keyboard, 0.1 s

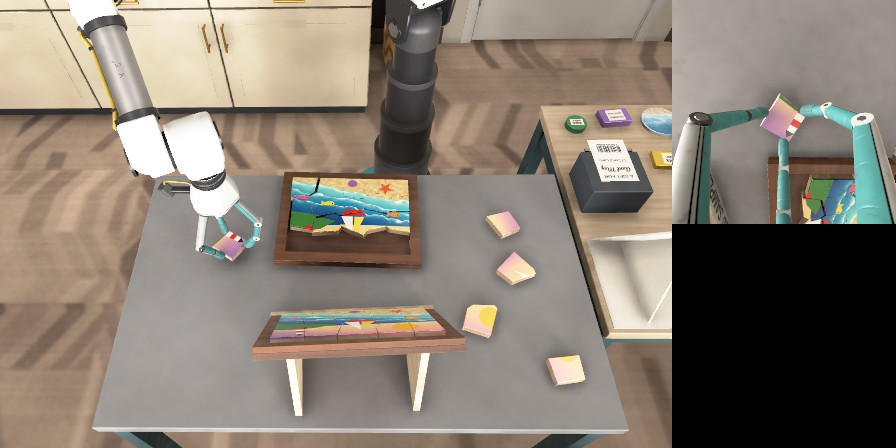R -224 876 551, 0 100 0, 53 0 85, 50, tips 0 -31 199, 28 16 199, -27 15 199. Base. Camera 1734, -1 83 56, 100 2 0

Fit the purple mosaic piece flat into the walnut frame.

> d6 r6 w1 e3 x14
